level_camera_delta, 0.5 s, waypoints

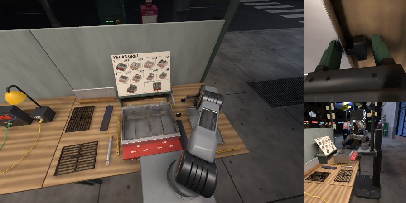R 396 786 611, 0 100 0, -2 0 100, 62. Base. Head -8 50. Camera 802, 0 77 64, 100 0 0

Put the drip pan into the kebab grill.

R500500500499499500438 B500500500
